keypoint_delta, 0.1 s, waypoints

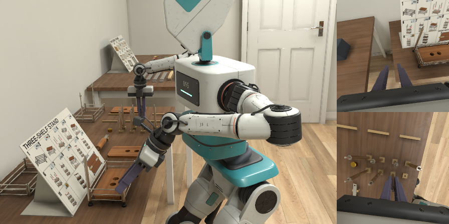R -165 637 1896, 0 100 0, 99 0 -10, 11. L -163 556 1012, -64 77 7, 10 0 99, 32. Base. Camera 729, -1 31 95, 100 4 0

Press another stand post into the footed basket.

R499460496511501500490501502 L500500500500501500499501500 B500500500
